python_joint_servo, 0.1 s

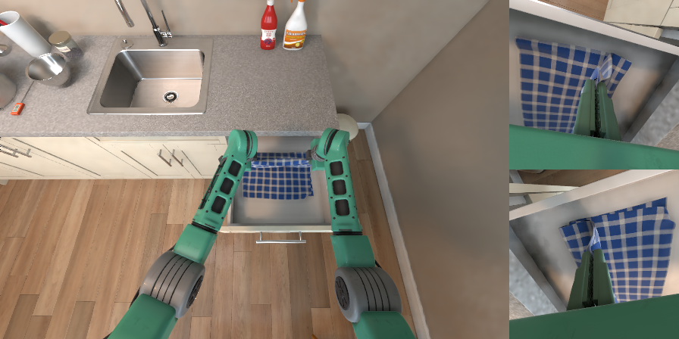R joints 0 6 35 51 150 99 59, 574 -238 119, 18 0 -98, -98 0 -18, 3. L joints -21 17 29 45 147 97 82, 572 36 119, 18 0 -98, 98 0 18, 3. Torso joints 483. Base. Head 0 69. Camera 256 0 849, 36 0 -93, 0 -100 0
right.servo_j([0.003, 0.110, 0.615, 0.892, 2.610, 1.731, 1.035])
right.gripper.move(0.003)
left.servo_j([-0.361, 0.296, 0.498, 0.780, 2.566, 1.687, 1.427])
left.gripper.move(0.003)
torso.move(0.483)
base.move(0.000, 0.000, 0.000)
head.move(-0.002, 1.201)

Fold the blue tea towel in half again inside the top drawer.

right.servo_j([0.005, 0.048, 0.618, 0.931, 2.617, 1.717, 1.039])
right.gripper.move(0.000)
left.servo_j([-0.373, 0.236, 0.504, 0.818, 2.571, 1.679, 1.443])
left.gripper.move(0.005)
